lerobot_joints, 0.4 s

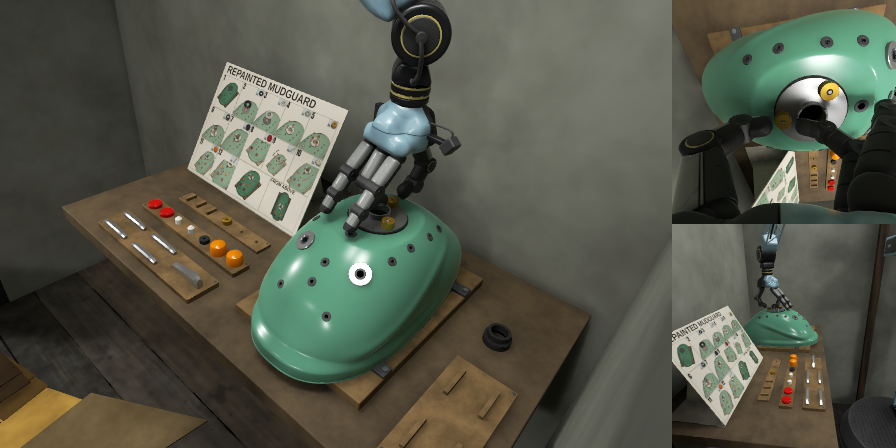R joints -20 69 -44 94 65 46 135, 746 -127 210, 0 0 -100, -98 18 0, 28, tips 0 -26 158, 30 118 163, 0 25 160, -30 119 161. Torso joints 762. Base. Camera 148 -490 626, 64 52 -57, 66 -74 7
{"j1.pos": -19.9, "j2.pos": 68.9, "j3.pos": -44.4, "j4.pos": 94.5, "j5.pos": 64.7, "j6.pos": 46.3, "j7.pos": 135.2, "grip.pos": 18, "thumb_x.pos": 0.0, "thumb_y.pos": -26.3, "thumb_z.pos": 157.7, "index_x.pos": 30.3, "index_y.pos": 118.2, "index_z.pos": 162.6, "middle_x.pos": 0.0, "middle_y.pos": 24.6, "middle_z.pos": 160.0, "ring_x.pos": -30.3, "ring_y.pos": 119.3, "ring_z.pos": 161.4, "t1.pos": 761.8, "forward.pos": 0.0, "left.pos": 0.0, "turn_left.pos": 0.0}

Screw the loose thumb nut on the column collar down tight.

{"j1.pos": -13.3, "j2.pos": 63.9, "j3.pos": -33.7, "j4.pos": 94.6, "j5.pos": 52.9, "j6.pos": 38.6, "j7.pos": 114.2, "grip.pos": 19, "thumb_x.pos": 0.0, "thumb_y.pos": -26.7, "thumb_z.pos": 158.0, "index_x.pos": 30.3, "index_y.pos": 124.8, "index_z.pos": 157.3, "middle_x.pos": 0.0, "middle_y.pos": 23.9, "middle_z.pos": 160.0, "ring_x.pos": -30.3, "ring_y.pos": 124.8, "ring_z.pos": 156.8, "t1.pos": 762.4, "forward.pos": 0.0, "left.pos": 0.0, "turn_left.pos": 0.0}
